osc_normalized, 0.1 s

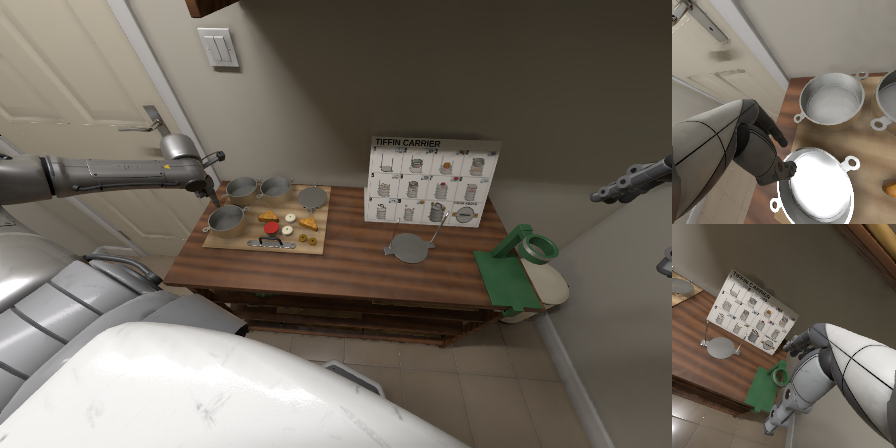R 464 -250 423, 0 0 -100, 97 25 0, 104, tips 9 -10 133, 25 112 135, 7 113 135, -11 113 131. L 443 650 103, -10 -22 -97, -38 -89 25, 14, tips 15 -29 134, 16 -72 135, 7 -47 80, -11 -43 72. Base. Head 25 51. Camera 122 33 661, 57 27 -78, 43 -90 0

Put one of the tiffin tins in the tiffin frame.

[0.000, 0.000, 0.000, 0.000, 0.000, 0.000, -1.00, 0.000, 0.000, 0.000, 0.000, 0.000, 0.000, 0.000, 0.000, 0.000, 0.000, 0.000, 0.000, 0.009, 0.010, -0.067, 0.000, 0.000, 0.000, 0.72, 0.000, 0.000, 0.000, 0.000, 0.000, 0.000, 0.000, 0.000, 0.000, 0.000, 0.000, 0.000, 0.000, 0.000, 0.000, 0.000, 0.000]
